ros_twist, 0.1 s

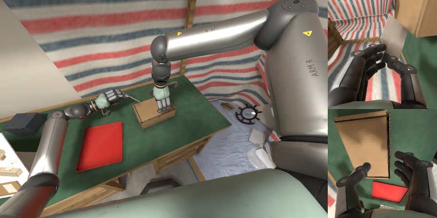R 538 -60 905, 12 4 -99, -95 -29 -12, 53, tips 0 -36 145, 23 35 147, 0 35 147, -23 35 147. L 651 147 900, 44 -90 -4, 14 11 -98, 0, tips 0 9 143, 23 -1 145, 0 -4 147, -23 2 144. Base. Head -10 50. Camera 131 -12 1352, 63 -11 -77, -17 -99 0

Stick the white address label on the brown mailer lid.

right_twist: {linear: {x: 0.031, y: 0.026, z: -0.003}, angular: {x: -0.03, y: 0.07, z: -0.01}}
right_gripper: {position: 0.075}
right_thumb: {thumb_x: 0.000, thumb_y: -0.034, thumb_z: 0.000}
right_index: {index_x: 0.000, index_y: 0.034, index_z: 0.000}
right_middle: {middle_x: 0.000, middle_y: 0.034, middle_z: 0.000}
right_ring: {ring_x: 0.000, ring_y: 0.034, ring_z: 0.000}
left_twist: {linear: {x: 0.078, y: 0.014, z: 0.032}, angular: {x: 0.08, y: 0.00, z: 0.06}}
left_gripper: {position: 0.001}
left_thumb: {thumb_x: 0.000, thumb_y: 0.000, thumb_z: 0.000}
left_index: {index_x: 0.000, index_y: 0.000, index_z: 0.000}
left_middle: {middle_x: 0.000, middle_y: 0.000, middle_z: 0.000}
left_ring: {ring_x: 0.000, ring_y: 0.000, ring_z: 0.000}
cmd_vel: {linear: {x: 0.000, y: 0.000}, angular: {z: 0.00}}
head: {pan: 0.00, tilt: 0.00}
